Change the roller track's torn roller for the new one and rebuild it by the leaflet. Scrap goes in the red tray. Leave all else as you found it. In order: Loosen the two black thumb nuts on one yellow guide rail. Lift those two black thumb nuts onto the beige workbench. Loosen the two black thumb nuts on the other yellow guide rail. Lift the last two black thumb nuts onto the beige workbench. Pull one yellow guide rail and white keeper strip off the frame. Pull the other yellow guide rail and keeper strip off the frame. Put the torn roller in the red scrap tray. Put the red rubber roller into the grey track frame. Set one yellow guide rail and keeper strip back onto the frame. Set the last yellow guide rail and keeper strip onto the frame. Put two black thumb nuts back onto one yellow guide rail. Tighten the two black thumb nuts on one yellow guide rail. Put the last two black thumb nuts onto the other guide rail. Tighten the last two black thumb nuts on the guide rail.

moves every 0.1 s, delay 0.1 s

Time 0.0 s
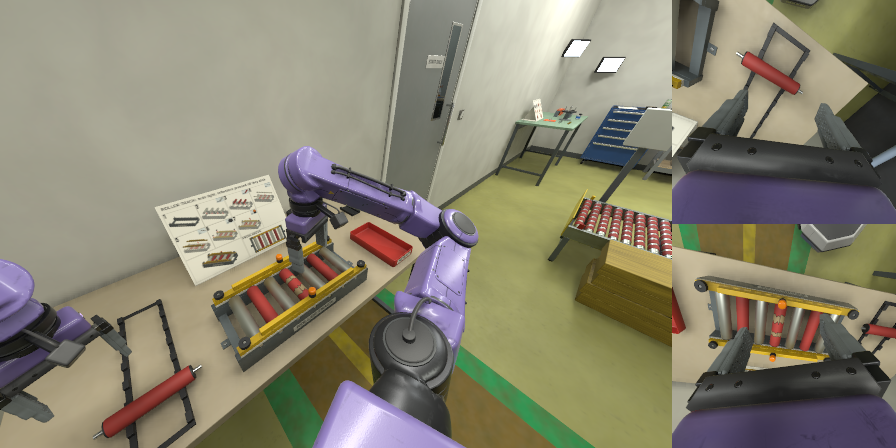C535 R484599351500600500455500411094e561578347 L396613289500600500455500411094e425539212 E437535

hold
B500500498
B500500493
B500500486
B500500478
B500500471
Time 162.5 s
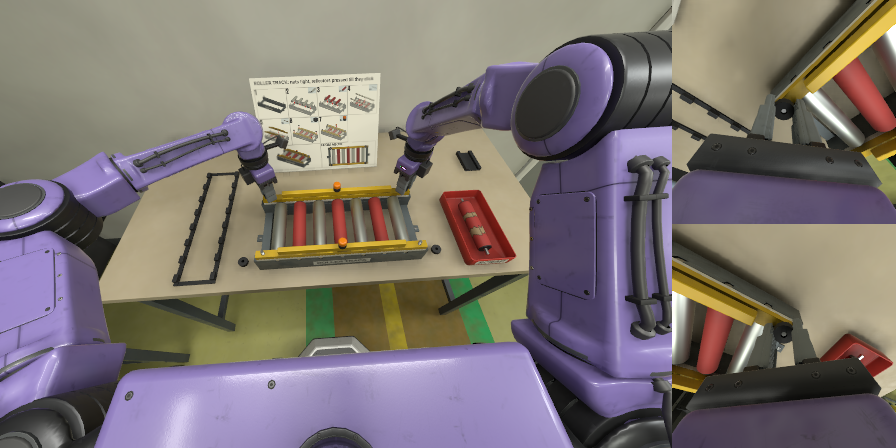C558 R551634364500600500575500566025e555530297 L449634356500600500557500418027e398569290 E496557

R499499500500501500500
hold
R499499500500500500510 L499500500500499500510
L499500500500499500508
R500500500
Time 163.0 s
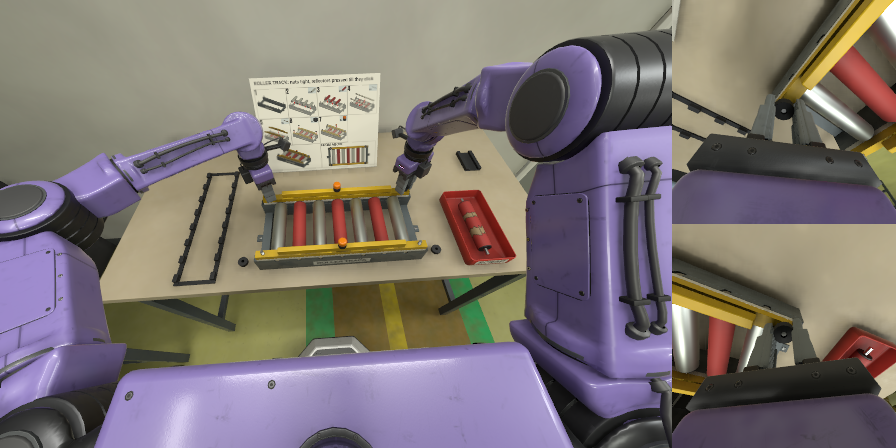C558 R551634365500600500579500561035e554530297 L449634356500600500552500414037e398569290 E496557

hold
R502500500500496500500 L501499500500496500500
R501500500500478500500 L501499500500479500500e501499501
R500500499500457500500 L501500500500459500500
R500500499500442500500 L500500500500444500500
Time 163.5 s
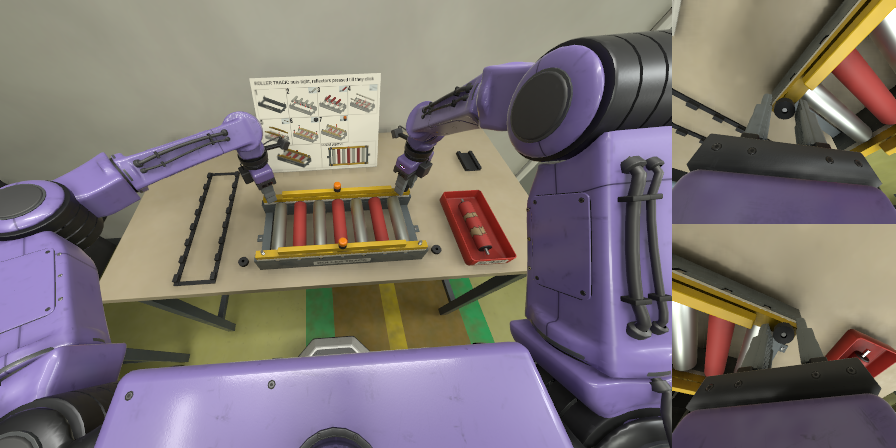C558 R551634365500600500574500567035e555530297 L449634356500600500558500418035e398569290 E496557

R501500499500437500500 L500500500500439501500
R501500500500436500500 L500499500500437500500e503486500
R500500500500436500500 L500500500500437500500
R500500500500435500500 L500500500500437500500
R500500500500435500500 L500500500500437500500e505486500
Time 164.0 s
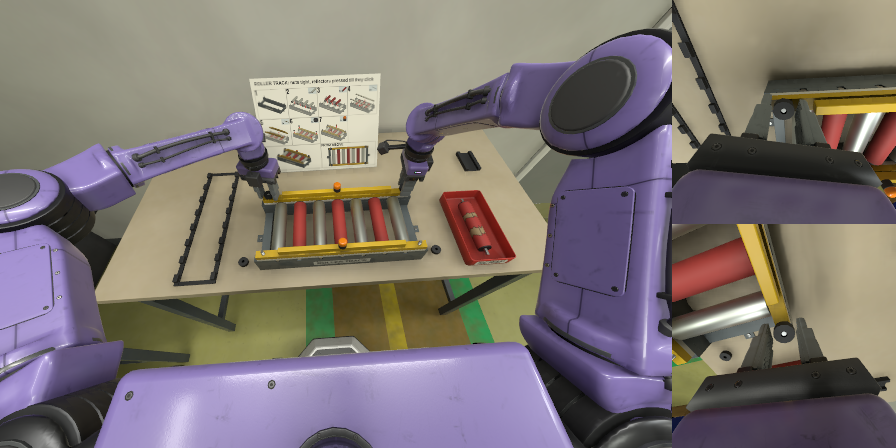C558 R551635364500600500481500598035e567531298 L449635356500600500600500504035e400562290 E496557

R500500500500435500500 L500499500500437500500
R500500500500436500500e528511502 L500500499500437500500e505488500
R500499500500436500500 L500499499500438500500
R500500500500436500500 L500500499500438500500
R500500500500436500500e525514502 L500500500499438500500e508485500
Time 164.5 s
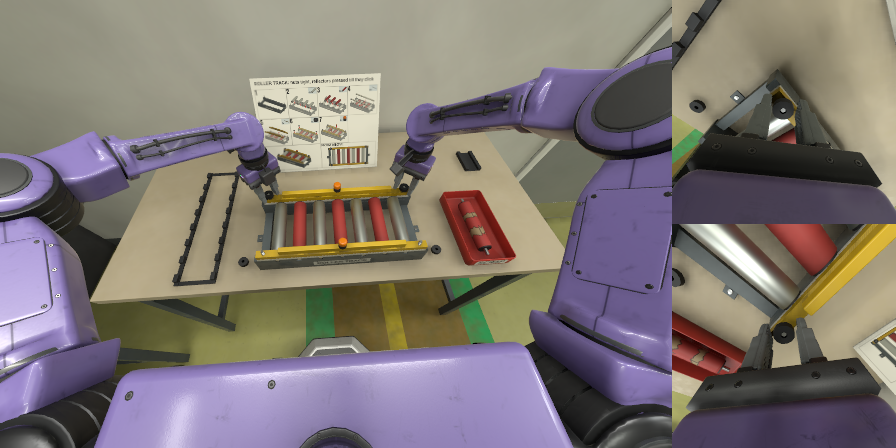C558 R551635364500600500412500547035e577534298 L449634356500600500562500579035e402557290 E496557

R500500500500436500500 L500500500499437500500
R500500500500435500500 L500499500500437500500
R500500500500435500500e521517501 L500499500500437500500e510484499
R500500500500435500500 L500499500500438500500
R500499500500436500500 L500500500500438500500
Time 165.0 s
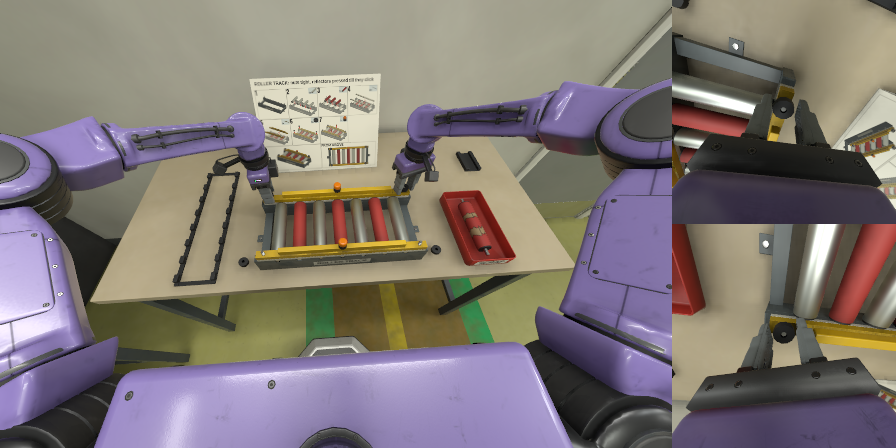C558 R551635364499600500417500444035e589542299 L449635356500600500462500593035e407549290 E496557

R500500500500436500500e517518501 L500500500500437500500e514484499
R500500500500436500500 L500500500500437500500
R500500500500436500500 L499500500500437500500
R500500500501435500500 L500499500500438500500e517485499
R500500499500435500500 L500499500500438500500
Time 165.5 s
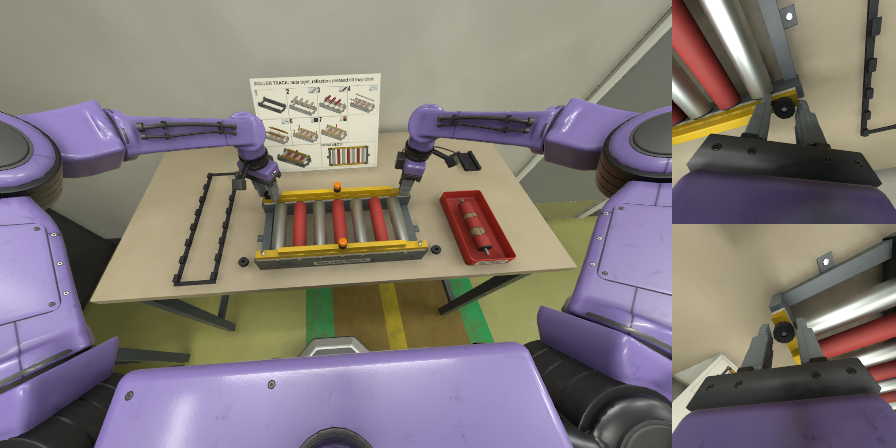C558 R551634365500600500491500400035e594548300 L449635356500600500405500532035e413543290 E496557

R500500500500435500500e512518500 L500499500500438500500
R500500500500436500500 L500500500500437500500
R500501500500436500500 L499500500500437500500e521487498
R500500500500435500500 L500500500500437500500
R500500500500435500500 L500499500500438500500
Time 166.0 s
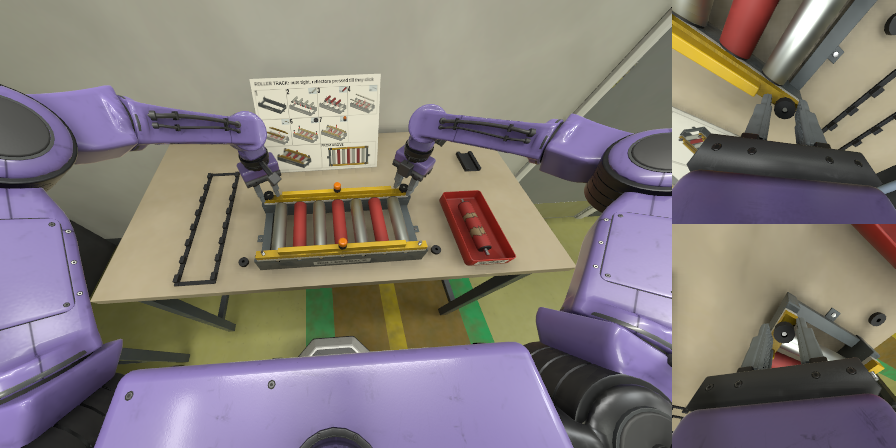C558 R551635365500600499578500438035e599555300 L449635356500600500419500441035e422537289 E496557

R500499500500435500500 L500499500500438500500e523490498
R500500500500436500500e507515499 L500499500500438500500
R500500500500436501500 L500500500500437500500
R500500500500439500500 L500500500500441500500
R500500500500457500500 L499500500500459500500
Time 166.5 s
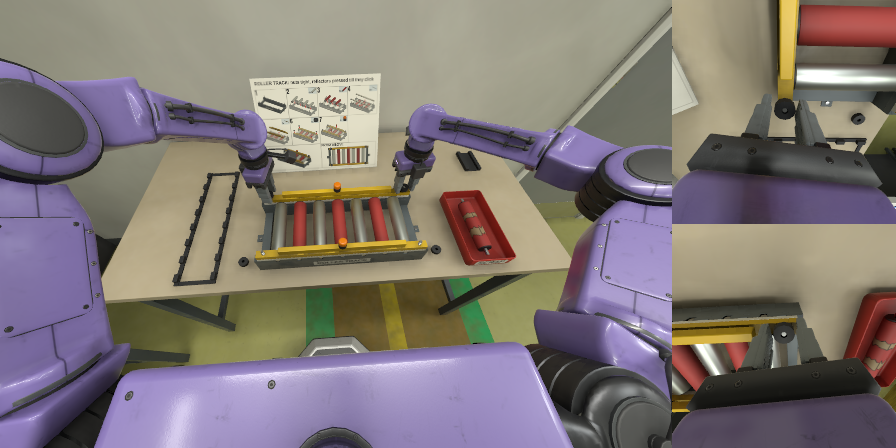C558 R551635365500600500595500531035e601561300 L449634356500600500502500400035e432532289 E496557

R500500499500478500500 L500500500500479500500
hold
hold
hold
R500500500500500500465 L500500499500501500465
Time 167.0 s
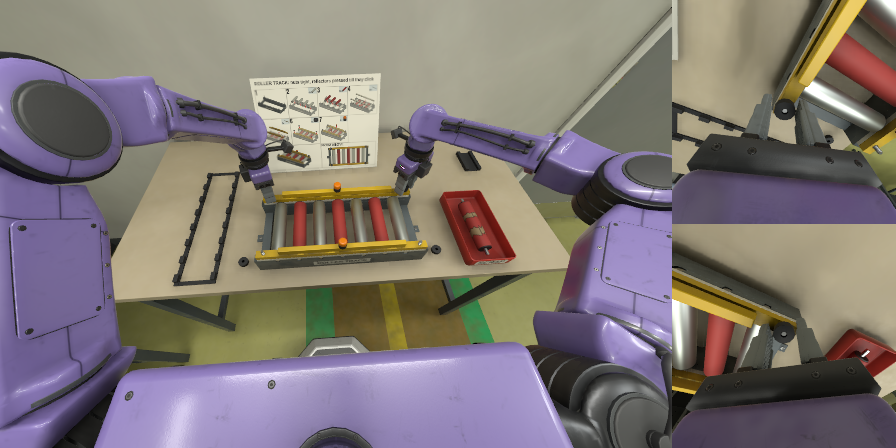C558 R551635364500600500577500564035e602563300 L449634356500600500538500407035e437531288 E496557

hold
hold
hold
R500500500500504500500 L499500501500503500500
R500500500500523500500 L499500500500522500500
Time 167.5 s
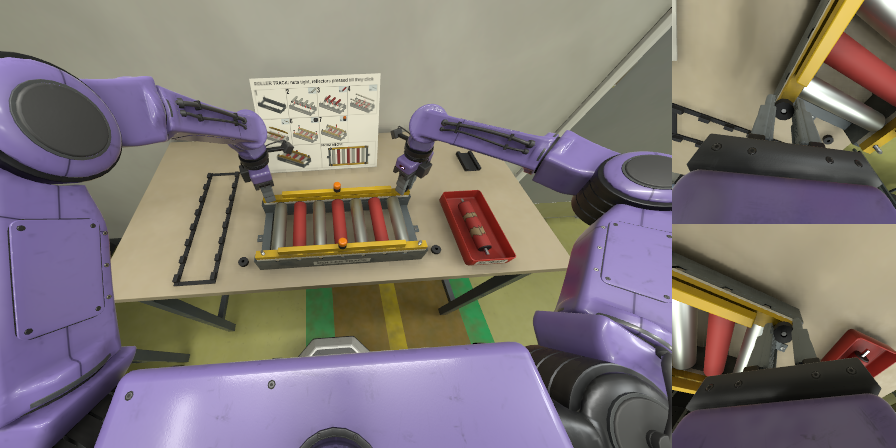C558 R551635364500600500577500564025e602563300 L449635356500600500537500407026e437531288 E496557

R499500500500544500500e498494500 L498500500500544500500e479504501
R500500500500560500500 L499500500501560500500
R500500500500566500500 L499500501500566500500
R499500500500567500500e495487500 L499500501500567500500e471510502
R499500500500567500500 L499500501500567500500
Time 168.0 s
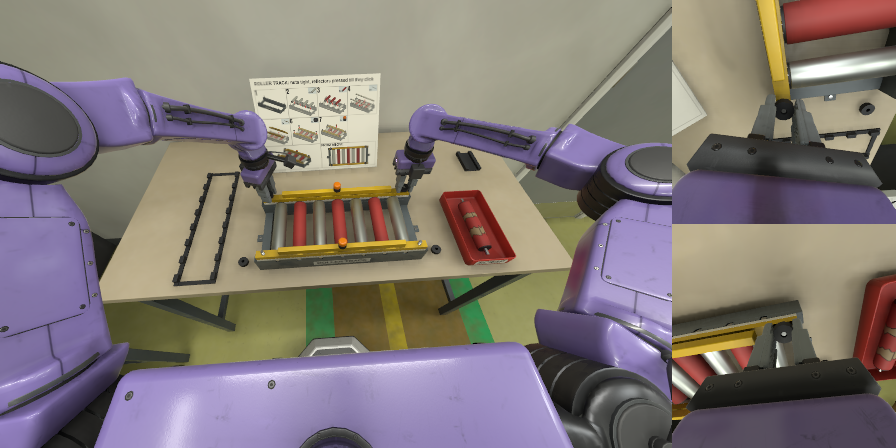C558 R551635365500600500599500487025e600559300 L449635356500600500457500410026e427534289 E496557

R500500500500567500500 L499500501500567499500
R500500500500567500500e493486500 L500500501500567499500
R500500500500567500500 L500500501500567499500
R500500500500567500500 L500500501500567500500e476518502
R500500500500567500500 L500500501500567500500
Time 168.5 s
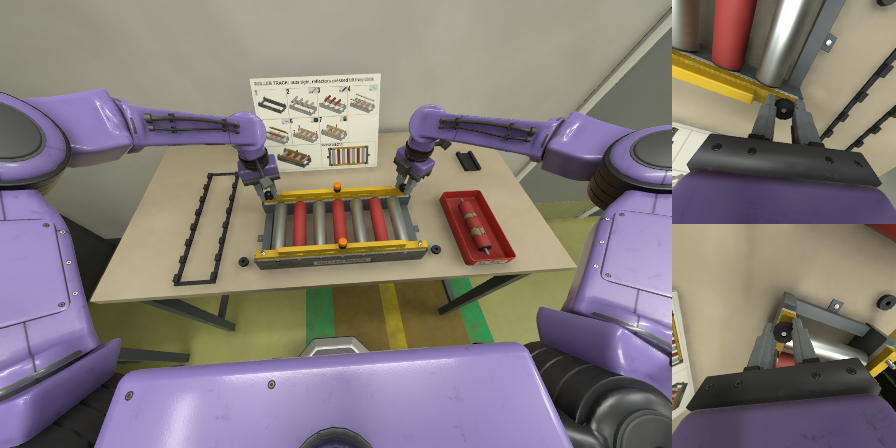C558 R551635365499600500550500413025e598554300 L449635356500600500402500479025e418538289 E496557

R500500500500567500500 L500500502500567499500
R500500500500567500500e488484500 L500500501500567499500
R500500500500567500500 L500500501500567500500e482519501
R500500500500567500500 L501500501500567500500
R500500500500567500500 L501500501500567499500
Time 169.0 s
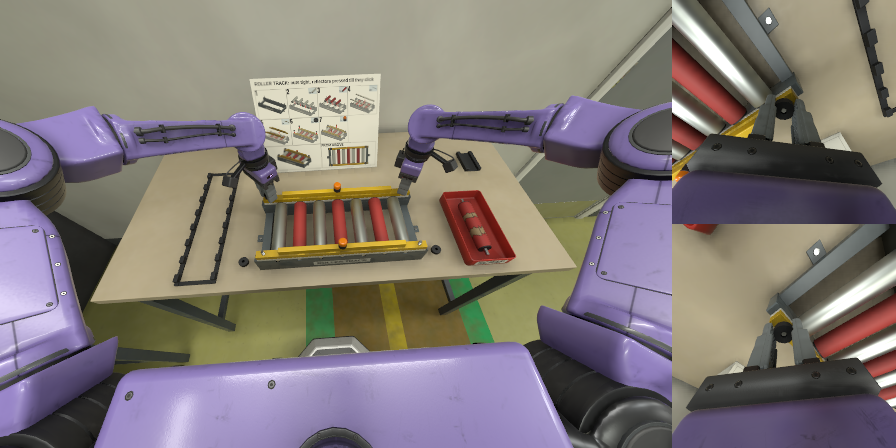C558 R551635365500600500452500412025e593546300 L449635356500600500431500573025e409546290 E496557

R500500500500567500500 L501500501500567499500e487519501
R500500500500567500500 L501500501500567499500
R500500500500567500500e480485499 L501500501500567499500e488520500
R500500500500567500500 L501500501500567499500
R500500500500567500500 L501500501500567499500
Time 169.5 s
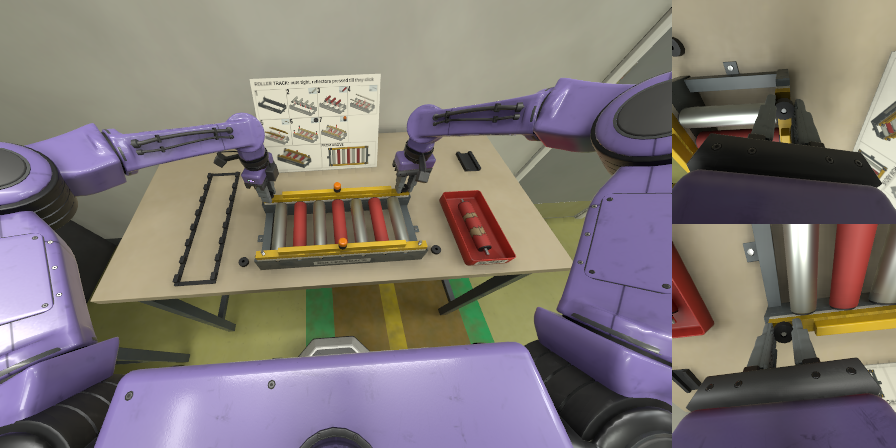C558 R551635365500600501400500506025e582537299 L449635356500600500536500593025e403556290 E496557

R500500500500567500500 L501500501500567500500e492518500
R500500500500567500500 L501500500500567500500
R500500500500566500500e475490499 L501500500499567500500
R500500500500566500500 L501500500499567500500
R499500500500566500500 L500500500499567500500e495518500
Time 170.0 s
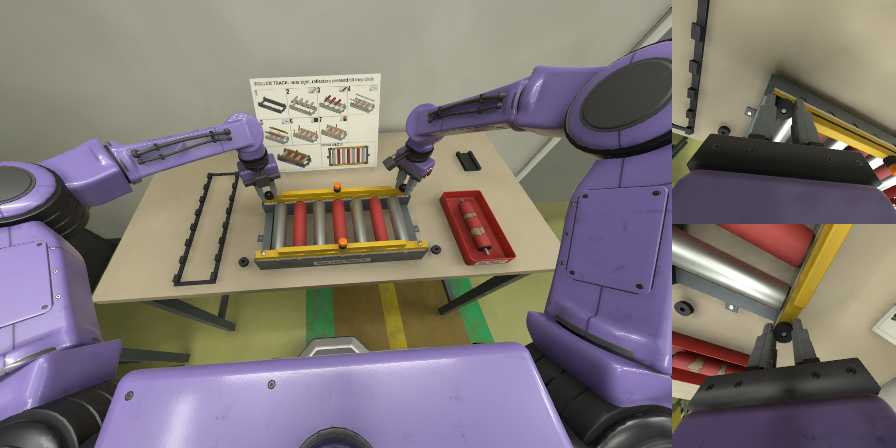C558 R551635365500600500452500588025e571532298 L449635356500600500598500518025e400563290 E496557

R499500500500567500500 L500500500500567500500
R499500500500567500500 L500500500500567500500
R499500500500567500500e473498498 L500500500500567500500e497514500
R499500500500564500500 L499500500500563500500
R499500500500545500500 L499500500500545500500
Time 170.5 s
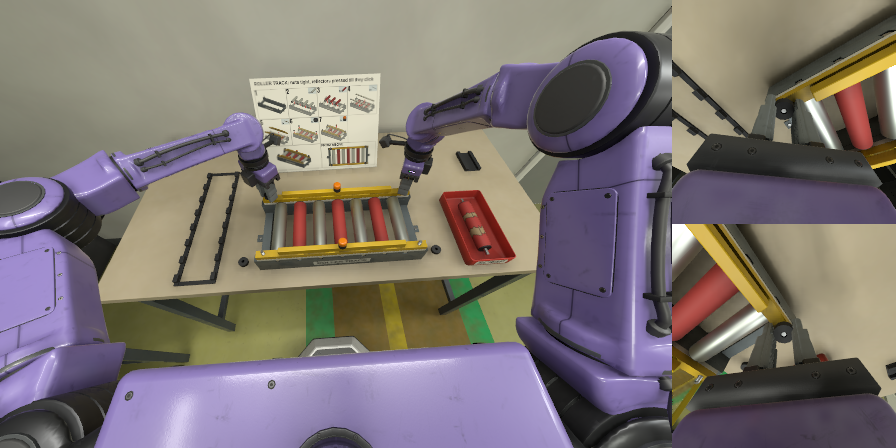C558 R551635365500600500540500592025e561530298 L449635356500600500575500434025e398568290 E496557

R500500500500524499500 L499500500500524500500
hold
R500500500
hold
R500500500500502500513 L499500500500502500513
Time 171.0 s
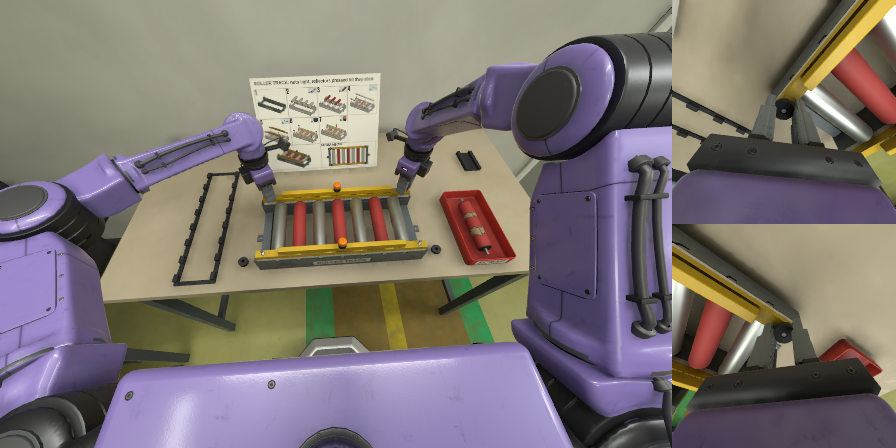C558 R551635365500600500564500577025e556530297 L449635356500600500553500415025e398570290 E496557

hold
L500500500
hold
R501499499 L501499500
R501494500500499500500 L501494500500498500500
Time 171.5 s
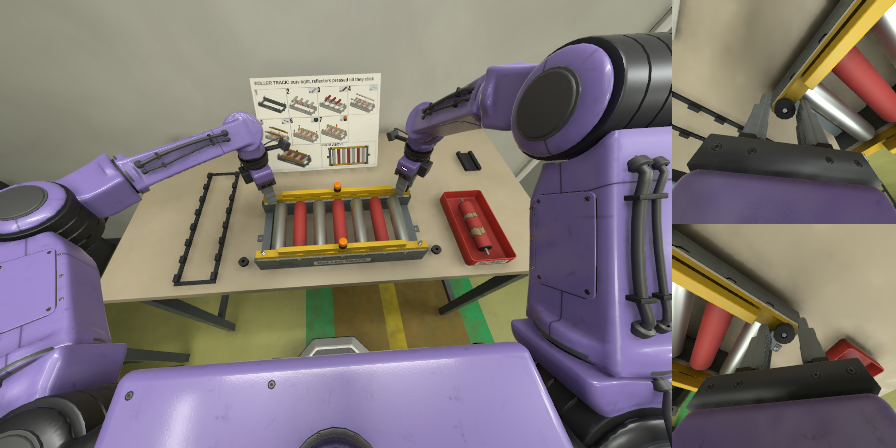C558 R551635365500600500565500576038e556530297 L449635356500600500552500414038e398570290 E496557

R501488499500496500500 L500489499500495500500
R502481497500485500500 L499481496500483500500
R504477492500472500500 L496477491500470500500e494484494
R509480483500458500500e526481484 L493480481500455500500e487482488
R514487473500449500503e534481481 L490487472500444500503e481482482
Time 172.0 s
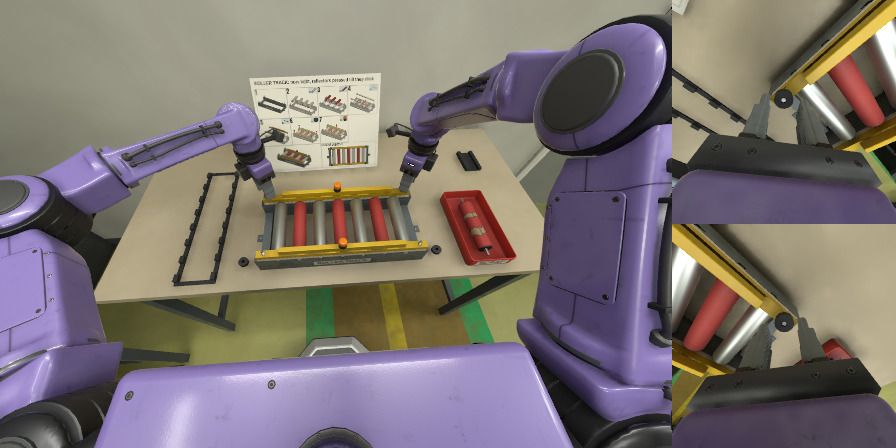C558 R553627362500600500541500591038e561525293 L448627353500600500576500435038e396565287 E496557

R518495466500443500500e540483479 L488495465500437500500e477482477
R519499463500441500500e542486478 L486499461499435500500e476483474
R519501462500440500500e544490477 L485501459499435500500e477485472
R520502462499440500500e545493476 L485502458499435500500e477486471
R520502461499440500500e547497474 L485502458499434500500e478488470
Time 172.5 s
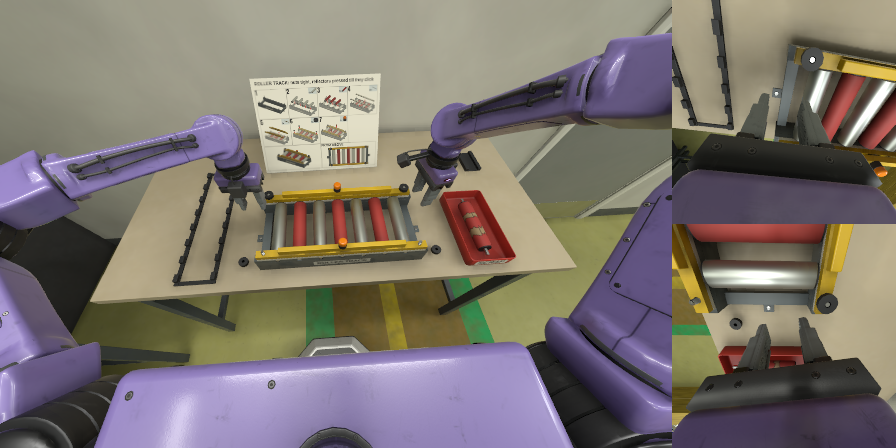C558 R560627348500600501463499593041e576520285 L443626338500600501599500516041e388559279 E496557

R520501462499441499503e547501473 L484502458499434500500e479490468
R520502461500441499500 L484502458499434500503e480493467
R521502462500441500500 L485503458499435500500e481494466
R520504463499440500500 L486504460499435500500e484498469
R518508466499440499500 L488508464499435500500e486501472
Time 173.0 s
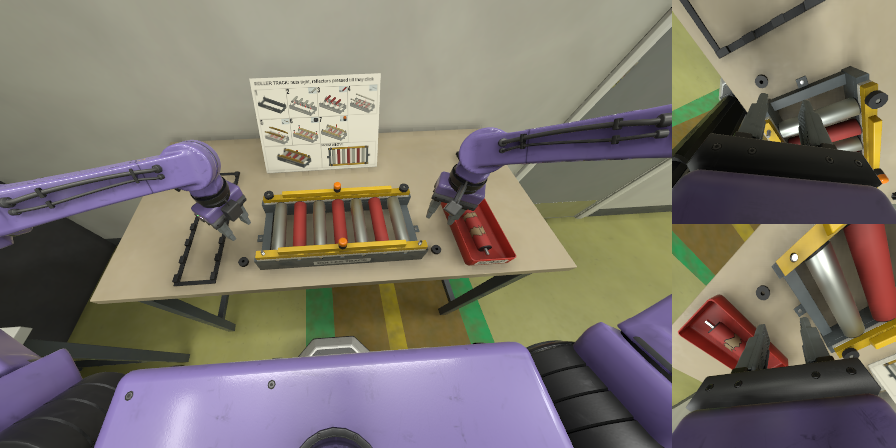C558 R570627330499600501402499519044e602522270 L436628319500600501531499595044e377555261 E496557

R514518474499440499500 L491517473499435500500e490503481
R509527484499441499500 L493526483499435500500e496503492
R505534493499443499500 L496534492499436500500e501502503
R502537498500446500500 L499536498499441500500e504501510
R501531499500457500500 L500531500499453500500
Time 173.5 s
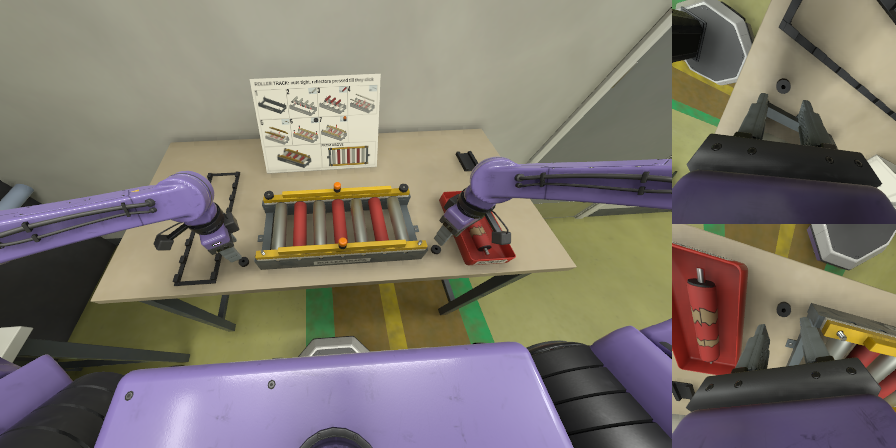C558 R574637323500600500419500442044e615533267 L433637311500600500446500584044e374556256 E496557

R500522499500470500500 L500522500500467500500
R500511499500484500500 L500512499500481500500
hold
hold
hold
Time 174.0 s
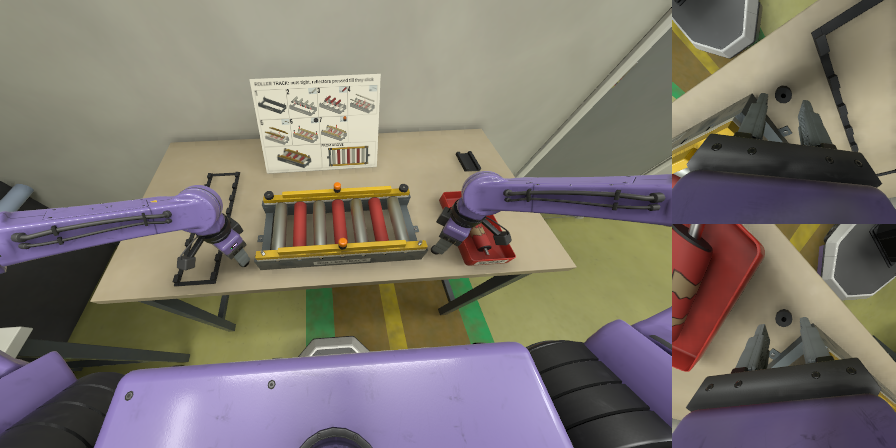C558 R574645323499600500444500417044e619541271 L433645311500600500418500557044e376556260 E496557

L500499500
R500501500 L500500500
R500504500 L500503500
R500508500 L500508500
R500514500 L500514500
R500520500 L500520500
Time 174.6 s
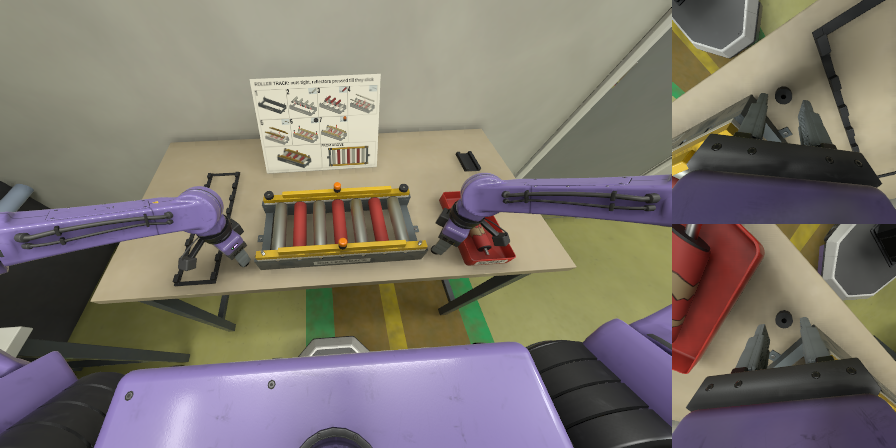C558 R574647323499600500444500417044e618542272 L433647311500600500418500557044e376556261 E496557

R500522500500499499500 L501522499
R500521500e498509511 L500521500
R499516500 L500516500
R500511499501500500500 L500511499
R500506499 L500505500
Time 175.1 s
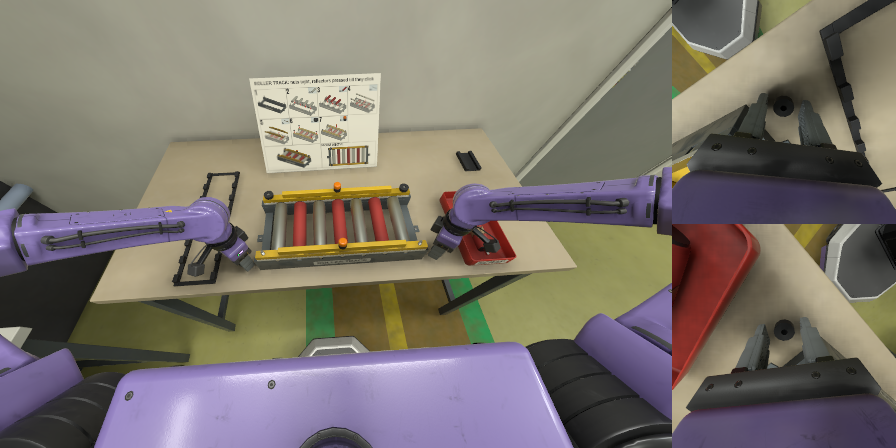C558 R574655323500600500445500417044e617544276 L433655311500600499418500557044e377558264 E496557

hold
L500501500
hold
R500500500500500500460 L500500500500500500460
R500500500500500500460 L500500500500500500460
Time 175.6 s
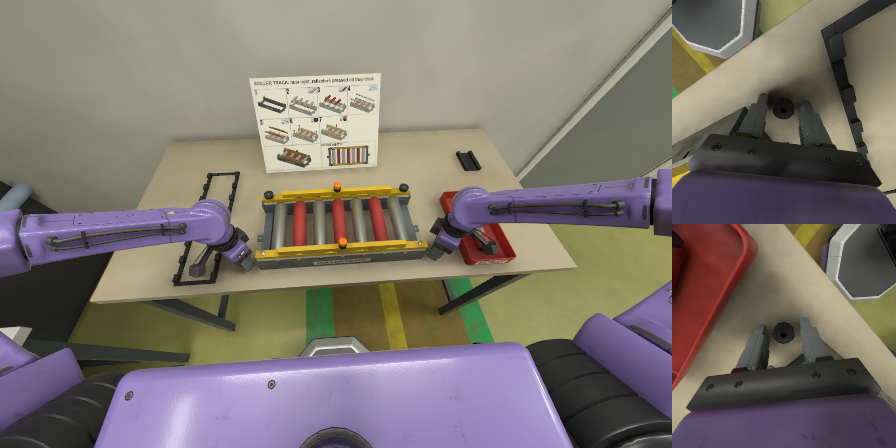C558 R574656323500600500445500417043e617545277 L433656311500600500418500557043e378558264 E496557

R500499500500500500471 L500500500500500500471
hold
hold
R500500500
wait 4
R500496500500499500500 L500495499501499500500
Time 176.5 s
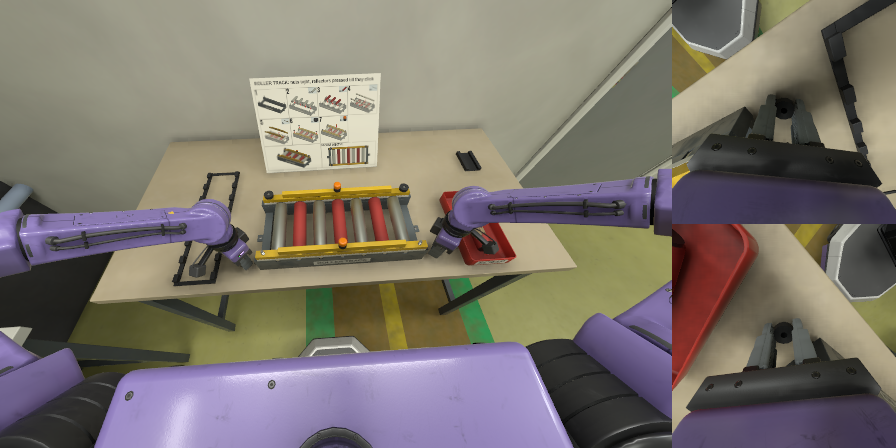C558 R574656323500600500445500417026e617545277 L433656311500600500418500557025e378558265 E496557

R500490500500496500500 L500489499501497500500
R500481500500486500500 L500480500500489500500e497495492
R500473499500474500500 L500473500500480500500
R500468499500459500500e514504478 L500469500500469500500
R500467500500448500500e515508478 L500467500500461500500
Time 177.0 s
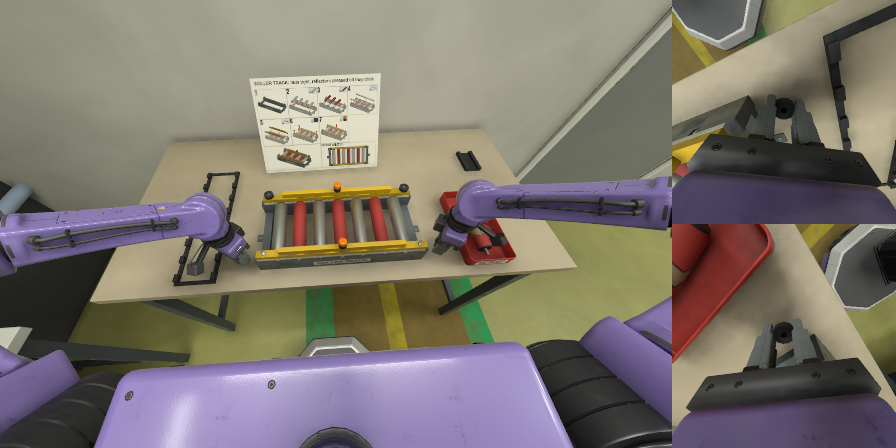C558 R574649323500600501463501407026e619544273 L433649311500600501410500543025e377557262 E496557

R500467500499441500500e516513479 L500466500499455500500
R500467500499438499500e514514482 L501466500499453500500
R500466500500437499500 L500467500499452500500
R499467500500437500500 L501467500500452500500
R495471499500437500500e508513492 L505471499500452500500e508476494
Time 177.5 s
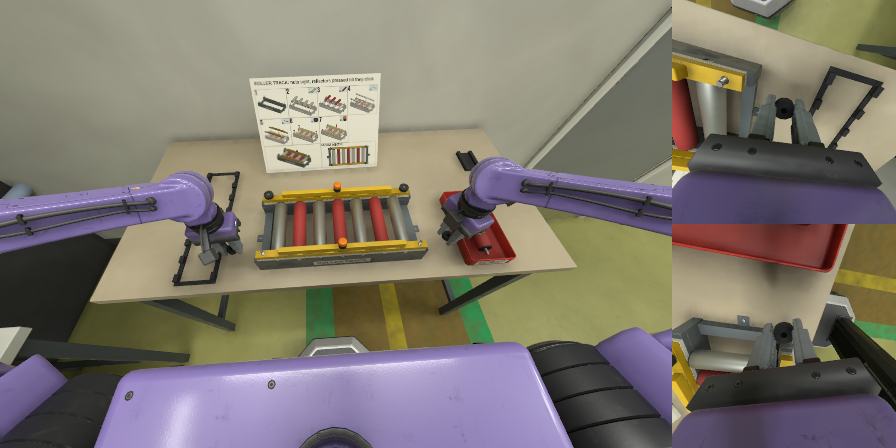C558 R574634323500600501550501413026e626549264 L433634311500600500403500476025e377549257 E496557

R490476497499437500500e507517499 L510476498500452500500e512475498
R482484495500437500500e502512506 L518484498499452500500e518473506
R476492494500437500500e497503511 L525491498500452500500e525470511
R471496493500437500500e492495515 L531496497500452500500e530469515
R468498492500437500500e491493518 L533498496500452499500e534470515
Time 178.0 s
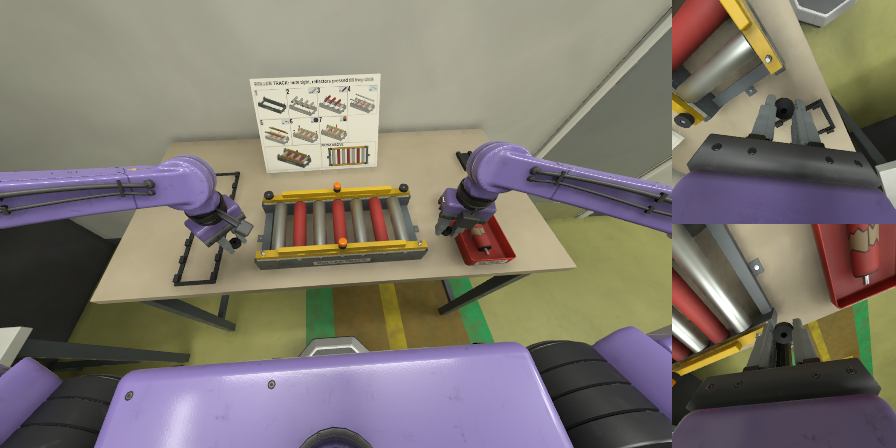C558 R568626321500600500600500492026e628554264 L440626310499600500444500417025e383537257 E496557

R469500492500437501500 L531500496500452499500e535472514
R473502493500437501500 L527502497500453499500
R481506495500439501500 L520505497500454499500e543469506
R488509497500444501500 L513508498500457499500e550467502
R494509499500455501500 L506508500500466500500e547471499
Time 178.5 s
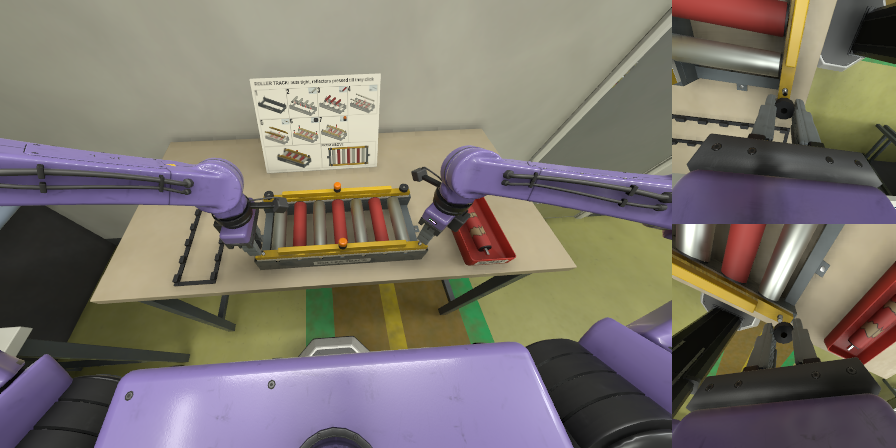C558 R556627318500600500558500581026e624552272 L453627309500600499519499402025e405521263 E496557

R498507500500468500500 L502507500501476500500e537480498
R499504500500483500500 L500504501501487500500e521489498
R499501500500493500500
hold
hold
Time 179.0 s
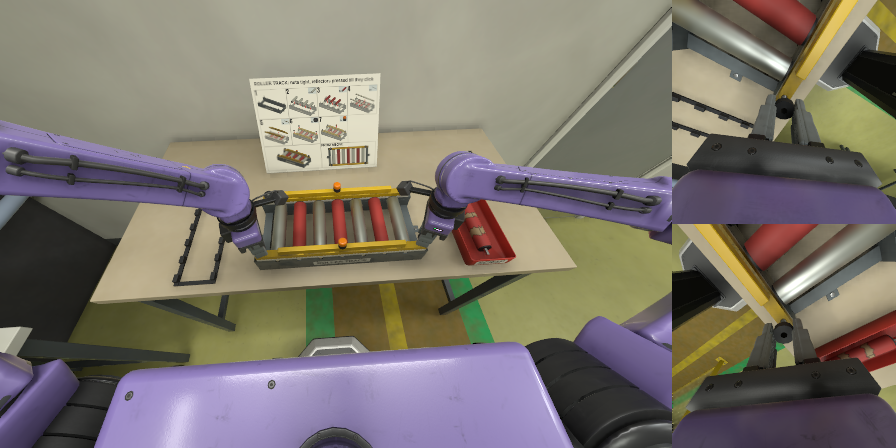C558 R555629318500600500533500595026e623554273 L453629309500600500540500408025e414515263 E496557

hold
hold
hold
R500502499 L500501499
R499504499 L500503499e507498501
R500507499 L500507499e511497503
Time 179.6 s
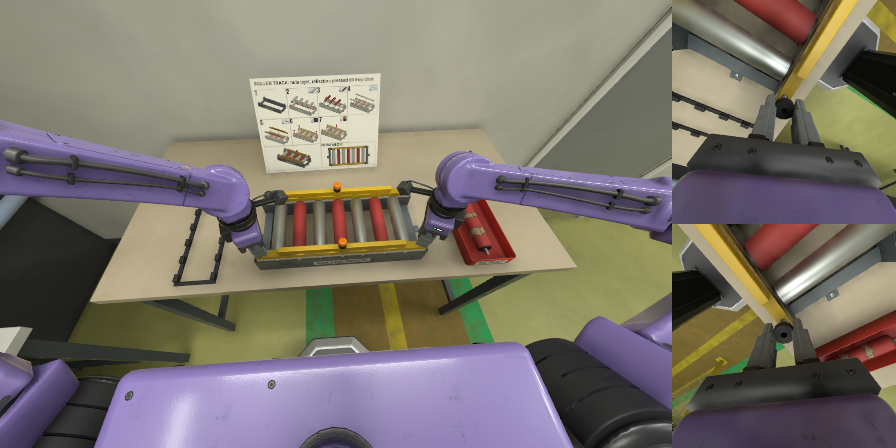C558 R555629318500600500533500594026e624554273 L453629309500600500540500408025e415515263 E496557

R500509500 L500509500e513498505
R500510500 L501510500e512499506
R500510500 L500510500e512499506
R500507500 L500508500e511499504
R500505500 L500505500e510499502
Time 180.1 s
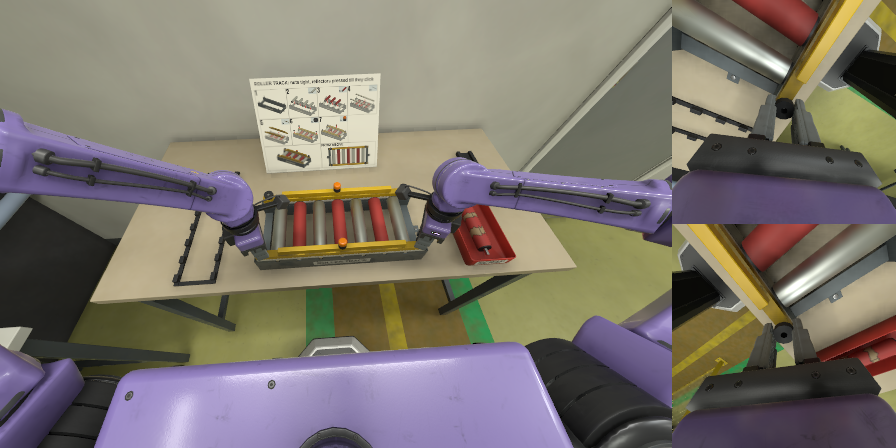C558 R555633318500600500533500594026e623555274 L453633309500600500540500408025e419514265 E496557

L500502500e506499501
Le504499501
hold
hold
R500501500500523500500 L500501500500523500500e497502501
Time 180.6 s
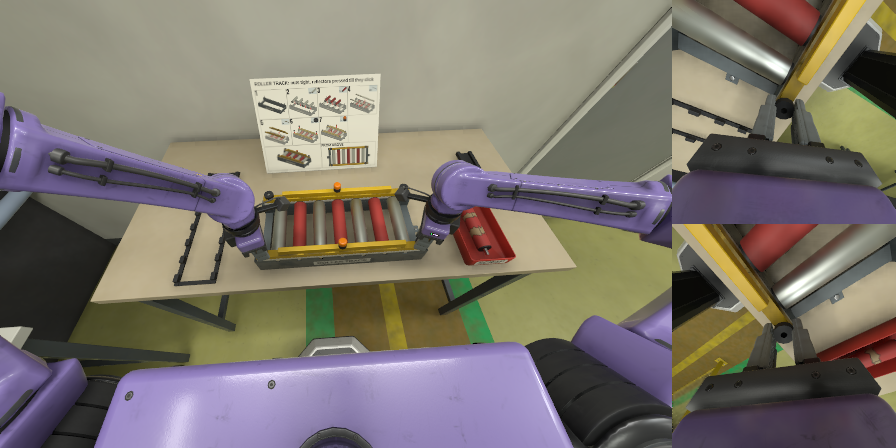C558 R555634318500600500533500594026e623555275 L453634309500600500540500408025e422514266 E496557

R500501500500546500500 L500501500500546500500
R500501500500562500500 L500501500500563500500
R500501500501567500500e496488500 L500501500500567500500e464519507
R500501500501568500500 L500501500500568500500
R500501500500568500500 L500501500500568500500e461526507
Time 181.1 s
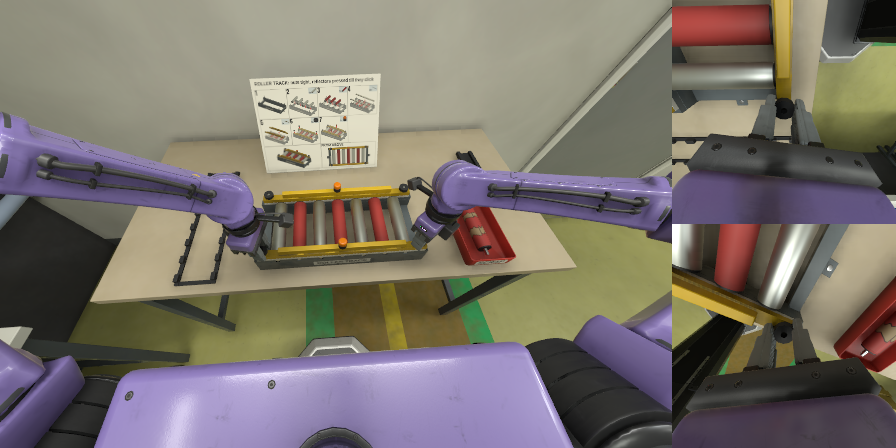C558 R555634318500600500582500557026e622552275 L453634309500600500478500402025e415517267 E496557

R500501500500568500500 L500501500500568500500
R500501500500568500500e490482502 L500501500500568500500e467528505
R499501500500568500500 L500501499500568500500
R499501500500567500500e487480502 L500501499500568500500e472529504
R499501500500567500500 L500501499500568500500
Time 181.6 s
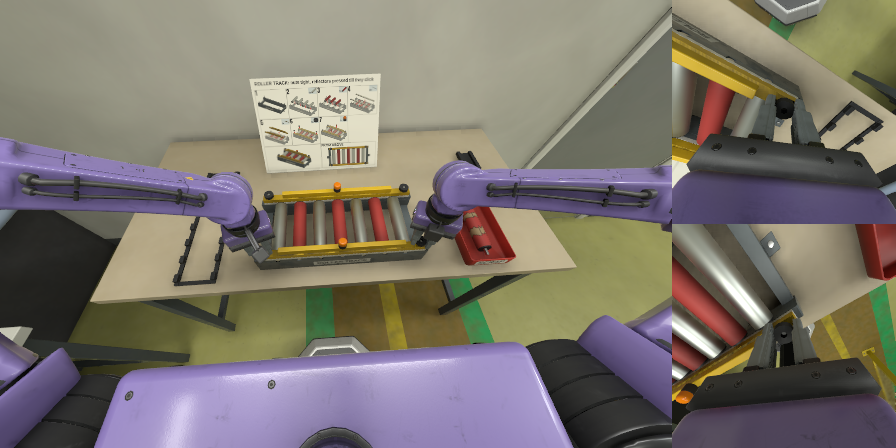C558 R555634318500600500591500459026e619544275 L453634309500600500405500468025e399528269 E496557

R499501500500568500500e484477501 L500501499500568500500e477528503
R499501500500568500500 L500501499500569500500
R499501500500568500500 L500501499500569500500e482525502
R499501500500568500500 L500501499500568500500
R499501500500568500500e475474501 L500501499500568500500e486523502
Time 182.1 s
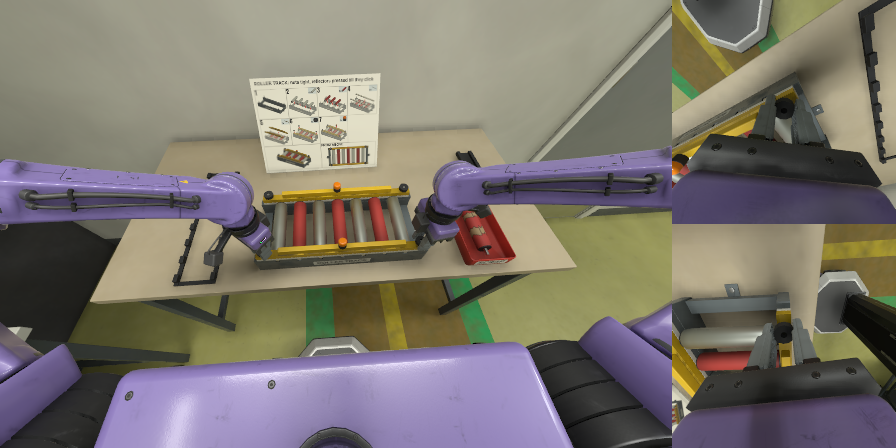C558 R555634318500600500501500400025e609531275 L453634309500600500431500573025e389541270 E496557

R500501500500568500500 L500501499500568500500
R500500500500568500500 L500501500500568500500e488522501
R500500500500568500500 L500501500500568500500
R500500500500568500500 L500500500500569500500
R500500500500567500500e463478498 L500500500500569500500e492518501
